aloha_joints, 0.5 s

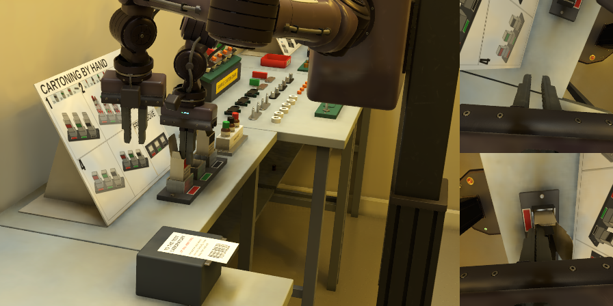R joints 109 -11 -118 94 -58 16 104, 373 101 84, 0 -1 -100, 100 1 0, 0. L joints 121 74 -116 119 -81 14 57, 411 299 185, 4 -17 -98, -97 -23 0, 15. Torso joints 782. Base. Camera -101 1540 612, 24 -92 -32, -96 -27 6
[2.103, 1.297, -2.019, 2.071, -1.415, 0.248, 1.000, 0.14, 1.902, -0.184, -2.058, 1.646, -1.009, 0.280, 1.819, 0.00, 0.782, 0.000, 0.000, 0.000]

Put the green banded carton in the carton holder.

[2.103, 1.297, -2.019, 2.072, -1.415, 0.247, 1.000, 0.14, 1.913, -0.178, -2.047, 1.652, -1.017, 0.288, 1.820, 0.14, 0.782, 0.000, 0.000, 0.000]
